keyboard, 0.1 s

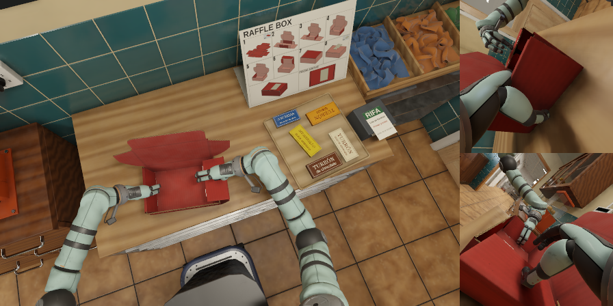R -67 913 194, -49 87 -5, -86 -49 -11, 47, tips 12 13 100, 18 73 105, 3 72 106. L -273 994 171, 13 95 29, -97 19 -18, 25, tips 12 -21 104, 18 -58 105, 3 -59 105. Base. Camera 1010, 0 95 30, 100 -1 0

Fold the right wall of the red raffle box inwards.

R> z22 L> r8 x1
